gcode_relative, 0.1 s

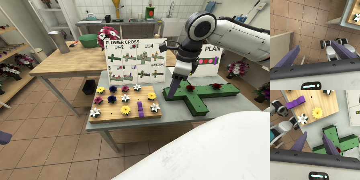R 332 -324 111, 0 -1 -100, 63 -77 1, 63. L 352 308 175, 0 0 -100, 0 -100 0, 128. Base. Head -26 46. Camera 142 -35 428, 62 -30 -73, -44 -90 0

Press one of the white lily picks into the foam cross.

T1 G91 G1 X-1.5 Y20.5 Z-5.5 A-0.1 B-0.3 C1.7 S62.6
